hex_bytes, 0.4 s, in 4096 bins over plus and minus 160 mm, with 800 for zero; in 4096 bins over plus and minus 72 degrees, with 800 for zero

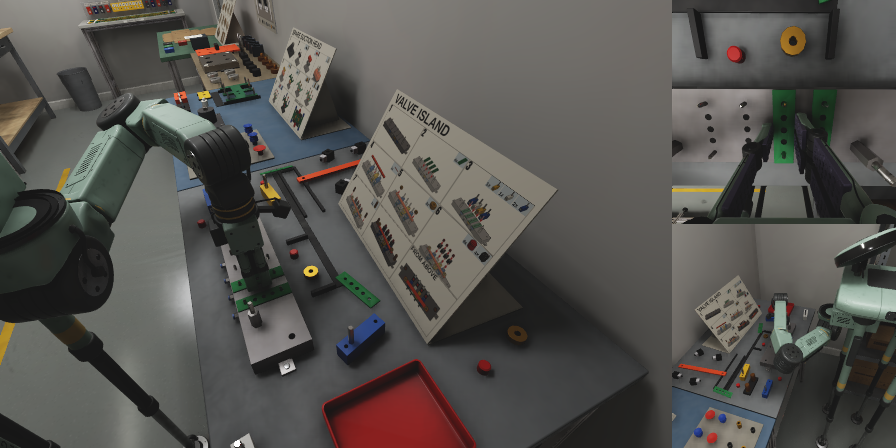R -178 466 426, 0 100 0, 40 0 -92, 25. Base. Camera 517, -4 64 77, 100 6 0

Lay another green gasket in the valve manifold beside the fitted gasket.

8018008068087EE800A91800800800
